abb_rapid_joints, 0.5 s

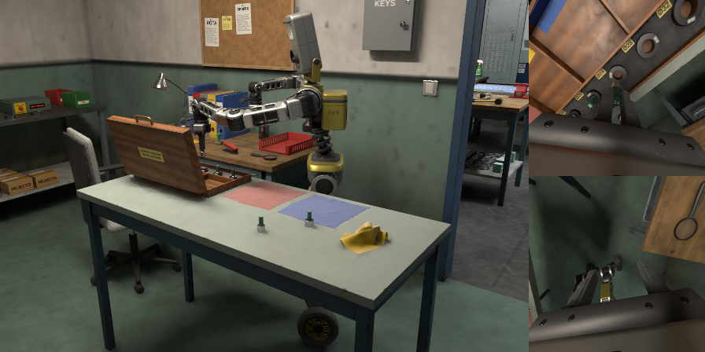R joints 103 73 -103 122 -87 88 -126, 359 -298 172, 1 1 -100, -9 -100 -1, 68. L joints 77 13 -70 61 71 -98 47, 555 82 138, 0 0 -100, 5 -100 0, 13. Torso joints 466. Base. Camera -86 2175 680, 15 -94 -30, -99 -16 -1
T_ROB_R: MoveAbsJ [103.3,73.3,-102.8,122.4,-86.8,87.5,-126.4], vmax, fine, tool0;
T_ROB_R: g_MoveTo 68.3;
T_ROB_L: MoveAbsJ [77.2,12.9,-70.2,61.3,70.6,-98.3,47.5], vmax, fine, tool0;
T_ROB_L: g_MoveTo 13.2;
Set_torso [466.2];
Set_base [0.0,0.0,0.0];

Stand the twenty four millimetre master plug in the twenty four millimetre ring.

T_ROB_R: MoveAbsJ [103.3,73.2,-102.8,122.3,-86.7,87.5,-126.5], vmax, fine, tool0;
T_ROB_L: MoveAbsJ [75.1,12.2,-70.8,59.4,69.2,-95.5,46.2], vmax, fine, tool0;
T_ROB_L: g_MoveTo 0.0;
